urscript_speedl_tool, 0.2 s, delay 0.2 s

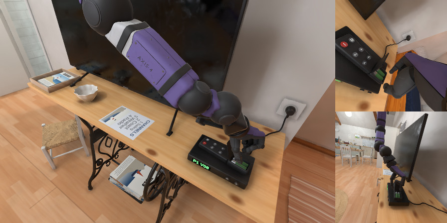R 261 422 350, 24 93 -29, 72 3 69, 15, tips 14 23 122, 15 71 123, 6 36 87, -8 32 78, -18 33 70. Base. Camera 526, 3 60 80, 100 -6 0

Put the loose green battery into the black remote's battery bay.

speedl(in_tool([-0.058, -0.037, -0.052, -0.12, -0.05, -0.14]), a=5)
rq_move(198)
set_thumb([0.000, 0.000, 0.000])
set_index([0.000, 0.000, 0.000])
set_middle([0.000, 0.000, 0.000])
set_ring([0.000, 0.000, 0.000])
set_little([0.000, 0.000, 0.000])
set_base([0.000, 0.000, 0.00])
